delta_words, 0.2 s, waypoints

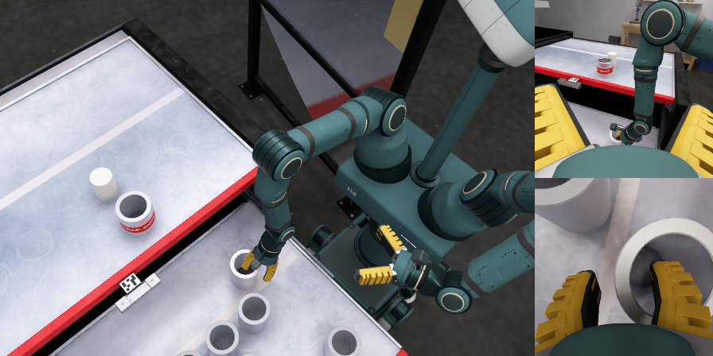R 41 1499 578, -30 90 -32, -90 -14 42, 49. L 264 1028 445, -87 7 48, 49 10 87, 87. Camera 2230, 4 85 52, 100 -5 0

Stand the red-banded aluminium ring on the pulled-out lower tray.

R left 1 up 16 away 1 close 1 L right 0 open 1
